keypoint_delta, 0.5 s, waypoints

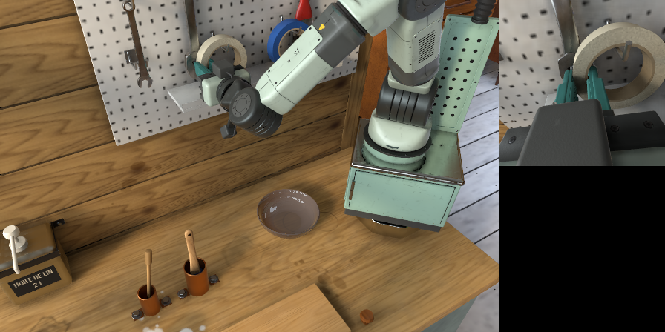R -104 415 811, -48 4 88, 88 0 48, 18. Camera 890, -1 65 76, 100 2 0

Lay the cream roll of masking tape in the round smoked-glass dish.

R500480498517500509485500492
